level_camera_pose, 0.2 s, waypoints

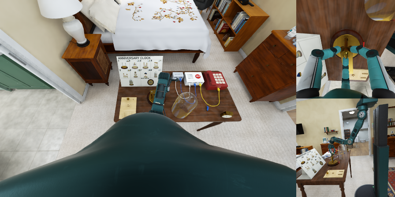R 131 722 470, 0 100 0, -43 0 -90, 30, tips 0 -24 153, 20 12 153, -20 12 153. Base. Head -3 62. Camera 877, 0 89 46, 100 0 0
R533680367500600500457500410030t500500500i500500500m500500500 B500500500 E500500

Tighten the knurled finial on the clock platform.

R533681367500600500457500410030t500501500i498499500m501499500
